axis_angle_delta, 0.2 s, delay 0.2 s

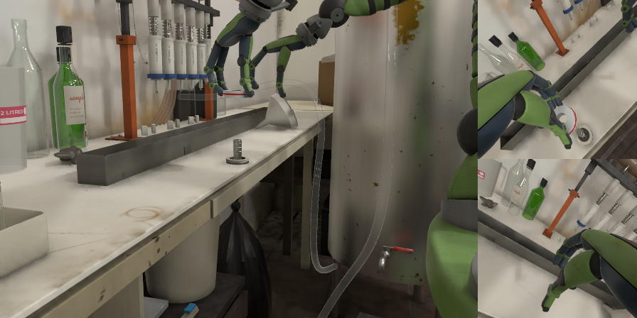R 571 -316 697, 26 0 -97, 97 0 26, 63, tips 14 2 145, 23 79 144, 6 79 144. L 570 -48 701, 0 0 -100, -95 30 0, 54, tips 14 -6 146, 23 -76 144, 6 -75 144. Camera 273 809 727, 32 -93 -19, -95 -32 0

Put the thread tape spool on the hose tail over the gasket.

right position: 0.0 0.0 0.0; gripper: 6.2; thumb: 0.0 0.0 0.0; index: 0.0 0.0 0.0; middle: 0.0 0.0 0.0
left position: -0.5 0.3 -6.3; gripper: 3.9; thumb: 0.0 -0.7 0.1; index: -0.1 0.7 -0.1; middle: 0.0 0.3 -0.1
